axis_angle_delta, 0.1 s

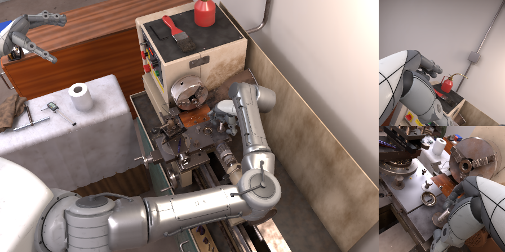R 657 -341 218, -12 4 -99, 32 95 0, 26, tips 15 21 122, 17 80 124, 7 47 80, -11 44 71. L 487 84 642, 37 -85 -37, -91 -27 -31, 104, tips 9 10 133, 25 -112 135, 7 -113 135, -11 -113 131. Camera -83 -548 1252, 55 25 -80, 37 -93 -3

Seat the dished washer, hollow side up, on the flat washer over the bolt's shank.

right position: 0.0 0.0 1.0; gripper: 2.6; thumb: 0.0 0.0 0.0; index: 0.0 0.0 0.0; middle: 0.0 0.0 0.0; ring: 0.0 0.0 0.0
left position: 0.0 0.0 0.0; rotation: -0.61 -0.79 -0.01 0.1
